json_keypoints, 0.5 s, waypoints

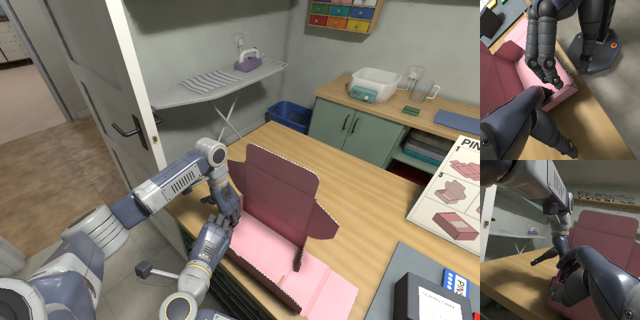R 430 190 944, 68 27 -68, 73 -32 60, 41, tips 15 19 124, 21 75 125, 4 75 125, -12 76 122, -28 77 109. L 520 202 892, 19 40 -90, 38 81 44, 96, tips 15 12 123, 21 -103 125, 4 -105 125, -12 -107 121, -25 -94 106. Base. Head 14 40. Camera 112 20 1488, 74 18 -65, 24 -97 0
{"right": {"points": [348.6, 158.1, 1025.8, 407.9, 199.7, 925.3, 452.7, 180.2, 962.4], "thumb": [15.2, 18.5, 124.2], "index": [21.0, 74.8, 125.4], "middle": [4.0, 74.8, 125.1], "ring": [-12.1, 75.5, 121.7], "little": [-27.9, 77.5, 109.3]}, "left": {"points": [497.2, 154.0, 1000.0, 541.7, 249.3, 918.1, 497.5, 155.2, 866.7], "thumb": [14.8, 12.2, 123.0], "index": [20.8, -102.5, 125.1], "middle": [3.9, -105.3, 125.3], "ring": [-12.1, -106.5, 121.2], "little": [-24.8, -94.4, 106.0]}, "base": [0.0, 0.0, 0.000], "head": [0.244, 0.702]}

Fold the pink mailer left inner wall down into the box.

{"right": {"points": [352.3, 158.5, 1024.1, 413.0, 199.2, 924.8, 454.4, 181.4, 958.9], "thumb": [15.2, 21.5, 124.2], "index": [21.0, 72.8, 125.4], "middle": [4.0, 73.8, 125.1], "ring": [-12.1, 73.5, 121.7], "little": [-27.9, 76.0, 109.3]}, "left": {"points": [498.6, 155.2, 990.1, 542.9, 253.6, 911.9, 499.9, 160.9, 857.0], "thumb": [14.9, 11.9, 123.7], "index": [20.2, -91.0, 127.7], "middle": [2.0, -120.4, 123.3], "ring": [-12.0, -106.6, 121.1], "little": [-26.5, -92.1, 106.7]}, "base": [0.0, -0.1, 0.000]}
